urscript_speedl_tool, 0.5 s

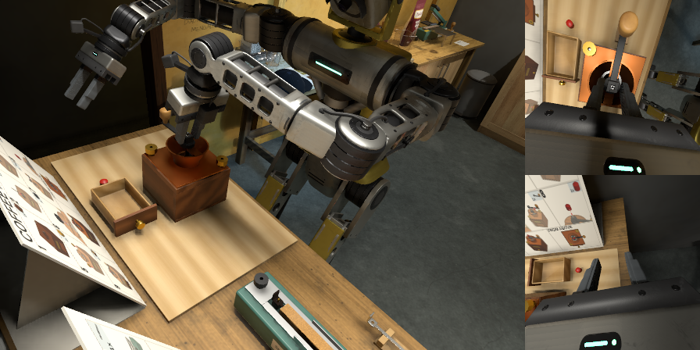R -349 482 817, -45 74 -50, -75 0 67, 43. L -82 467 708, -18 96 20, 74 0 67, 28. Base. Camera 643, 10 61 79, 99 -16 0

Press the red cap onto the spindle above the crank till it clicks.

speedl(in_tool([-0.020, -0.108, 0.059, 0.45, -0.02, -0.50]), a=5) # right
rq_move(163) # right
speedl(in_tool([-0.044, -0.006, -0.068, 0.14, 0.09, -0.42]), a=5) # left
rq_move(190) # left
set_base([0.000, 0.000, 0.000])
